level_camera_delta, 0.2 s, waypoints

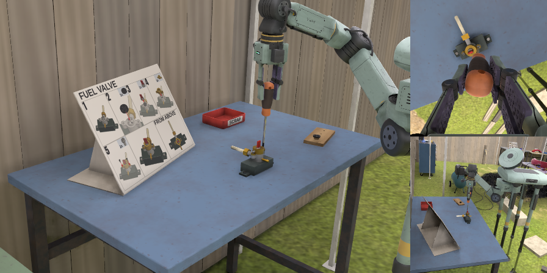R 197 393 1428, 0 100 0, 91 0 41, 32. Base. Camera 631, 1 35 94, 100 -3 0

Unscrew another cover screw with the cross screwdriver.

R500502500500490500468 B500500500
